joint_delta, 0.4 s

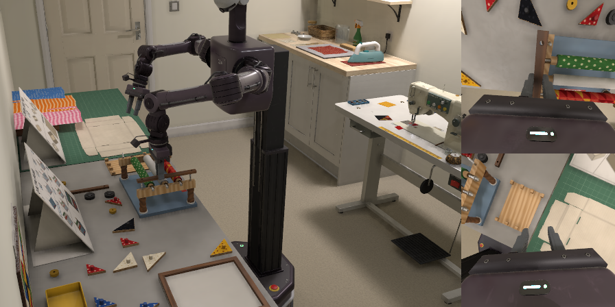R joints 118 102 -121 121 -66 -2 -100, 417 -376 212, 37 21 -91, 50 -87 0, 40. L joints 103 49 -116 108 -72 3 -31, 452 224 168, 0 0 -100, 2 -100 0, 17. Torso joints 799. Base. Camera 869 1844 997, -36 -84 -41, -92 39 1

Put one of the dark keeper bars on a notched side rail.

L489482505500505494518483 B500500500
